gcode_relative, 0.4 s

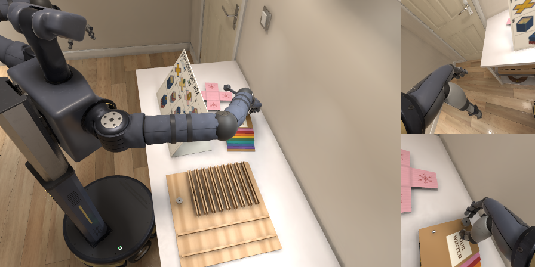R 694 -343 57, -1 0 -100, 100 3 -1, 41, tips 15 19 124, 24 74 126, 7 75 125, -10 40 66, -21 39 59. L 317 374 282, 0 0 -100, -100 0 0, 96, tips 15 12 123, 21 -106 124, 4 -106 125, -13 -107 122, -28 -104 102. Base. Camera -168 -729 1002, 50 38 -78, 66 -75 6

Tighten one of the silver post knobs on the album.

T1 G91 G1 X-0.2 Y-1.2 Z-0.1 A0.1 B-0.3 C16.3 S40.8
